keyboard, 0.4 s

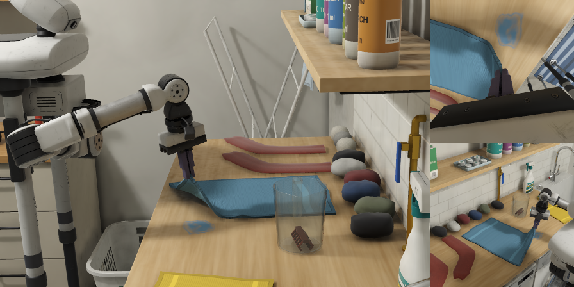R -87 511 1553, 12 99 7, -84 14 -53, 3. Camera 628, -1 27 96, 100 4 0

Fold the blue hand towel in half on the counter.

> d78 r44 s5 e15 l2 x3
